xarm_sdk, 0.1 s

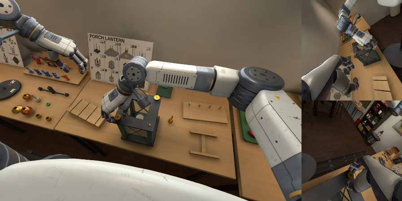R 331 203 985, 0 -1 -100, -59 81 -1, 31, tips 15 24 124, 24 70 125, 6 70 126, -10 40 66, -21 39 59. L 425 394 1107, 0 0 -100, -25 97 0, 44, tips 15 -17 124, 24 -77 125, 6 -76 125, -10 -40 66, -21 -39 59. Base. Head 14 55. Camera 120 17 1454, 56 14 -82, 24 -97 0
right.set_servo_cartesian([330.8, 203.4, 984.9, -179.6, 0.0, -143.7])
right.set_gripper_position(276)
right.move_thumb(15.5, 23.7, 124.3)
right.move_index(23.8, 70.1, 125.3)
right.move_middle(5.8, 69.8, 125.6)
right.move_ring(-9.8, 40.4, 65.6)
right.move_little(-21.1, 39.4, 59.2)
left.set_servo_cartesian([425.4, 393.5, 1107.5, 179.9, 0.0, -165.6])
left.set_gripper_position(388)
left.move_thumb(15.0, -17.4, 124.1)
left.move_index(23.7, -76.5, 125.1)
left.move_middle(5.9, -75.9, 125.0)
left.move_ring(-9.5, -40.3, 65.6)
left.move_little(-21.5, -39.3, 59.2)
base.move(0.0, 0.0, 0.0)
head.move(13.7, 55.1)

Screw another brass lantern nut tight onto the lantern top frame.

right.set_servo_cartesian([330.6, 204.4, 984.9, -179.6, 0.0, -123.7])
right.set_gripper_position(278)
right.move_thumb(15.4, 23.9, 124.3)
right.move_index(23.8, 70.2, 125.3)
right.move_middle(5.8, 69.7, 125.6)
right.move_ring(-9.8, 40.6, 65.6)
right.move_little(-21.1, 38.6, 60.0)
left.set_servo_cartesian([425.3, 393.6, 1107.0, 179.9, 0.0, -165.6])
left.set_gripper_position(387)
left.move_thumb(15.1, -17.1, 124.1)
left.move_index(23.6, -76.7, 125.1)
left.move_middle(5.8, -75.9, 124.9)
left.move_ring(-9.6, -40.4, 65.3)
left.move_little(-21.3, -39.6, 58.8)
base.move(0.0, 0.1, 0.0)
